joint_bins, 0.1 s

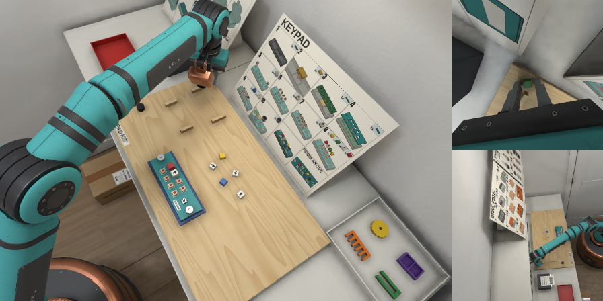R joints -25 33 62 0 85 163, 892 381 39, 0 0 -100, 67 -74 0, 28. Camera 549 -165 721, 31 37 -87, 84 -54 7

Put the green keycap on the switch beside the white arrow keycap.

128 128 128 128 128 128 64
